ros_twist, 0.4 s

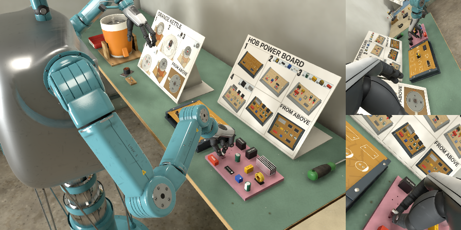R 450 -224 38, 0 0 -100, 100 -5 0, 0, tips 15 38 124, 16 55 126, 6 44 67. L 413 284 263, 0 0 -100, -42 91 0, 96, tips 15 12 123, 21 -106 124, 4 -106 125. Base. Camera -37 -891 808, 35 72 -60, 87 -48 -8

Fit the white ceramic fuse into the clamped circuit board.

right_twist: {linear: {x: -0.012, y: 0.119, z: 0.094}, angular: {x: 0.00, y: 0.00, z: 0.00}}
right_gripper: {position: 0.000}
right_thumb: {thumb_x: 0.000, thumb_y: 0.000, thumb_z: 0.000}
right_index: {index_x: 0.000, index_y: 0.000, index_z: 0.000}
right_middle: {middle_x: 0.000, middle_y: 0.000, middle_z: 0.000}
left_twist: {linear: {x: 0.000, y: 0.000, z: 0.000}, angular: {x: 0.00, y: 0.00, z: 0.00}}
left_gripper: {position: 0.096}
left_thumb: {thumb_x: 0.000, thumb_y: 0.000, thumb_z: 0.000}
left_index: {index_x: 0.000, index_y: 0.000, index_z: 0.000}
left_middle: {middle_x: 0.000, middle_y: 0.000, middle_z: 0.000}
cmd_vel: {linear: {x: 0.000, y: 0.000}, angular: {z: 0.000}}
